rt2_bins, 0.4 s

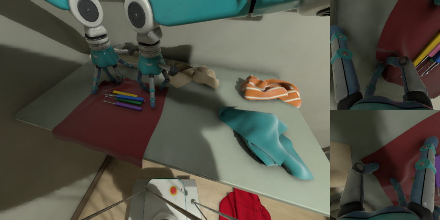R 468 42 783, 0 0 -100, -4 100 0, 40, tips 0 -27 123, 94 0 111, 0 27 123, -96 0 108. L 512 197 782, 0 0 -100, -55 -84 0, 10, tips 0 12 122, 96 0 109, 0 -11 122, -92 0 112. Base. Head 0 52. Camera 152 0 1054, 61 0 -79, 0 -100 0

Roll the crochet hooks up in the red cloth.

0 128 128 128 128 128 128 171 128 128 128 128 128 128 128 128 128 128 128 128 128 127 128 128 128 128 255 128 112 118 121 128 134 128 150 112 135 128 133 128 128 128 128 128
